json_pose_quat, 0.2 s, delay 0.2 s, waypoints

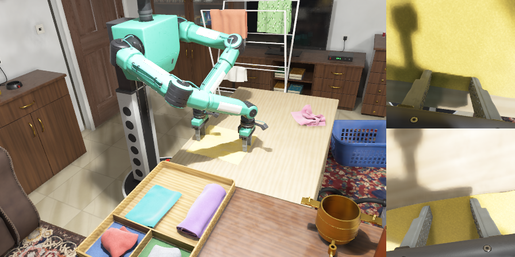R 655 -99 793, 0 0 -100, 0 -100 0, 54. L 393 -100 793, 0 0 -100, 0 -100 0, 54. Base. Camera 1076 -1330 1668, -44 74 -51, 88 47 -7
{"right": {"position": [0.655, -0.099, 0.793], "rotation": [0.001, -1.000, 0.001, 0.000], "gripper": 0.054}, "left": {"position": [0.393, -0.100, 0.793], "rotation": [0.000, -1.000, 0.002, -0.001], "gripper": 0.054}, "base": [0.000, 0.000, 0.000]}

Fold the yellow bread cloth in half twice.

{"right": {"position": [0.656, -0.101, 0.791], "rotation": [0.001, -1.000, 0.005, -0.001]}, "left": {"position": [0.391, -0.100, 0.791]}}
